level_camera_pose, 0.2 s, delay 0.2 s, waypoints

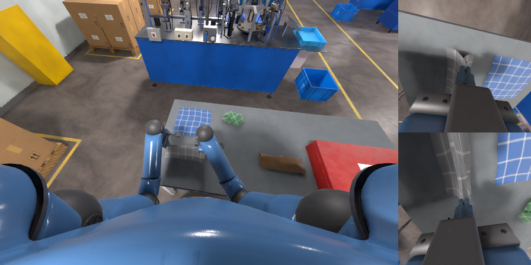R 27 712 332, 2 99 14, 13 -14 98, 2. L -193 712 363, 2 99 14, 13 -14 98, 2. Base. Head 0 58. Camera 1616, 0 85 53, 100 0 0
R507678333502599514513486598002 L452678341502599514513486598002 B500500500 E500500

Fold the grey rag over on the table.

R509675337502599511513489598000 L451674344502599511514489598001 E504500
